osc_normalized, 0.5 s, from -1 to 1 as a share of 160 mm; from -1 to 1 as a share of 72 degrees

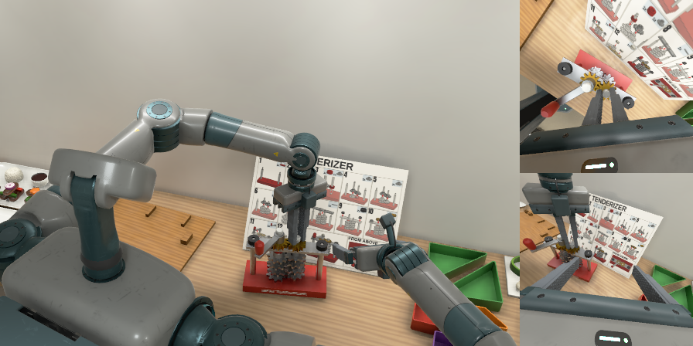R 608 -274 228, 65 53 -54, 63 -78 0, 128. L 625 -92 166, 0 0 -100, 89 -46 0, 18. Base. Camera -460 -565 1169, 73 39 -57, 49 -87 2

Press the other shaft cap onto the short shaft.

[0.000, 0.000, 0.000, 0.000, 0.000, 0.000, -1.00, 0.007, -0.001, -0.020, 0.000, 0.000, 0.000, 1.00, 0.000, 0.000, 0.000]
